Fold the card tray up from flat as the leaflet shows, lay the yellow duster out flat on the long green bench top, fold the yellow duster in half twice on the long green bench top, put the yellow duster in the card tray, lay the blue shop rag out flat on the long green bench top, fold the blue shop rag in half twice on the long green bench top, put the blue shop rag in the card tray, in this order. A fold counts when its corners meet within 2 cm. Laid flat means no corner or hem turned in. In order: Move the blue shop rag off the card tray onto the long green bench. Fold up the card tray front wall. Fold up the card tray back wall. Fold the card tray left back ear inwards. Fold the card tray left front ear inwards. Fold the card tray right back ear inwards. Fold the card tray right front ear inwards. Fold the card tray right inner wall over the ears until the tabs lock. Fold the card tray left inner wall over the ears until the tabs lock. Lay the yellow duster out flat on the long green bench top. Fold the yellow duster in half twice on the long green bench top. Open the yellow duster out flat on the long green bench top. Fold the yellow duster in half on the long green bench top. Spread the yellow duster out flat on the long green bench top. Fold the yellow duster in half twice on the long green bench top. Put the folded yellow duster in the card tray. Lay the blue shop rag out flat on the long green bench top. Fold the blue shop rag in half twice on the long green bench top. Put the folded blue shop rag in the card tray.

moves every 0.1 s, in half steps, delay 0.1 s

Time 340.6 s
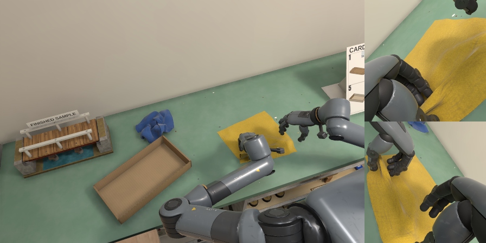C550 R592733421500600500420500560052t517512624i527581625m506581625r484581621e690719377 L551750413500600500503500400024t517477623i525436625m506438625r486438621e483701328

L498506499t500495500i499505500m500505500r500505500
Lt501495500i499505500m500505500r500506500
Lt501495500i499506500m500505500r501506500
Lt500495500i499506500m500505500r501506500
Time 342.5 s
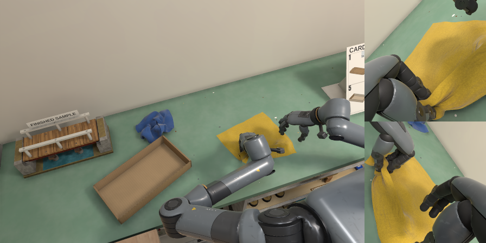C550 R592733421500600500420500560052t517512624i527581625m506581625r484581621e690719377 L551749413500600500503500400000t516465624i524450625m506452625r487452621e483701329

R494528500503500503500
R494534500503500503500
R492538499502500505500
R492538499502500505500
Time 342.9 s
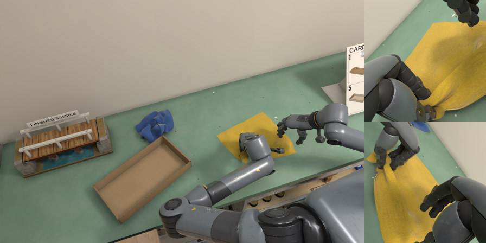C550 R591739421498600501420498560052t517512624i527581625m506581625r484581621e690720374 L551749413500600500503500400000t516465624i524450625m506452625r487452621e483701329

R492536499503500503500
R494530500503500503500
R496524500
R496518500502500501500
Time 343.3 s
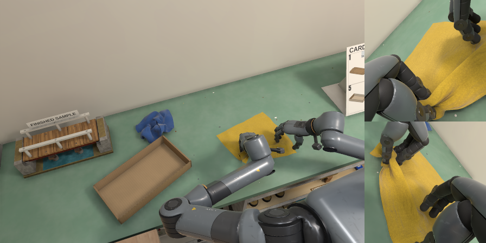C550 R589746420495600503420494559052t517512624i527581625m506581625r484581621e691722370 L551749413500600500503500400000t516465624i524450625m506452625r487452621e483701329

hold
hold
hold
R500504500 L500506496502500501500t502487496i499506497m500501498r500498500
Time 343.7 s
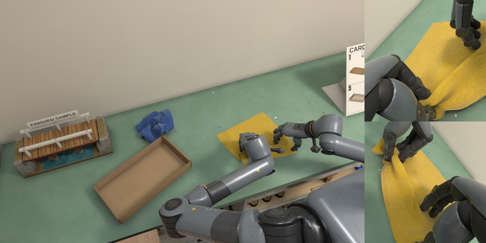C550 R589749420495600504420493559052t517512624i527581625m506581625r484581621e690723369 L551749413500600500503500400000t516465624i524450625m506452625r487452621e483701329

R500508500 L502506490504500500500t501501499i501491501m500488501r499488501
R500510500 L507504483508500501500t500517500i502476501m500471502r497472501
R500508500 L508502482508500501500t501524500i502474500m500471501r497470500
L509502484506500500500t500526500i502479499m500478498r498479499
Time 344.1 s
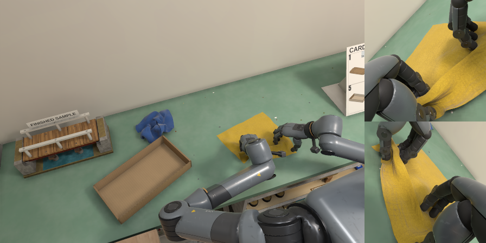C550 R589749420495600504420493559052t516512624i527581625m506581625r484581621e690723368 L552749410499600504503504400018t517470623i525437626m506435626r486434623e483702327

R501506503 L508504486t500520499i501487499m500488497
R503504503t501500500 L508504486t500514499m500496499r500497499
R507504503 L506506485t501510499i500497500
R512504503 L509504484t501505500
